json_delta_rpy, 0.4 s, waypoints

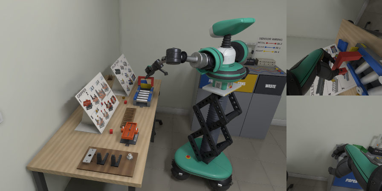R 462 -399 1046, 61 -6 -79, 41 -82 38, 36, tips 15 21 124, 24 73 125, 6 73 125, -10 40 66, -21 39 60. L 501 346 1013, 47 41 -79, -65 76 1, 8, tips 16 -31 124, 16 -62 125, 7 -45 63, -10 -43 56, -22 -42 51. Base. Camera -689 1448 1686, 66 -59 -47, -66 -75 3

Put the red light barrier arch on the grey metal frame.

{"right": {"position": {"x": -0.2, "y": -0.1, "z": 0.1}, "thumb": {"thumb_x": -0.3, "thumb_y": -0.7, "thumb_z": 0.0}, "middle": {"middle_x": 0.0, "middle_y": -0.2, "middle_z": -0.1}, "ring": {"ring_x": -0.1, "ring_y": 0.1, "ring_z": -0.4}, "little": {"little_x": 0.3, "little_y": -0.1, "little_z": -0.1}}, "left": {"position": {"x": 0.4, "y": -0.6, "z": -1.8}, "rotation": {"roll": -0.5, "pitch": 0.0, "yaw": -0.2}, "grip": 0.00, "thumb": {"thumb_x": 0.6, "thumb_y": -15.6, "thumb_z": -4.8}, "index": {"index_x": 2.0, "index_y": 14.7, "index_z": -5.2}, "middle": {"middle_x": 0.0, "middle_y": 0.0, "middle_z": -0.1}, "ring": {"ring_x": -0.1, "ring_y": -0.2, "ring_z": -0.3}, "little": {"little_x": 0.4, "little_y": 0.0, "little_z": 0.1}}}
